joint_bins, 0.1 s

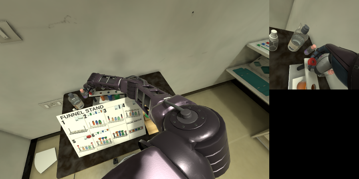R joints 53 22 -62 55 45 -44 17, 641 -124 130, 0 0 -100, 96 26 0, 21, tips 13 23 104, 20 56 105, 6 56 104, -8 33 52, -17 33 47. Torso joints 778. Base. Head -42 52. Camera 106 -53 742, 45 -41 -79, -68 -74 0

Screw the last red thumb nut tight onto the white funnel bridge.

126 127 130 132 113 122 150 18 128 128 128 128 128 128 128 128 128 128 128 128 128 128 127 128 128 128 128 128 128
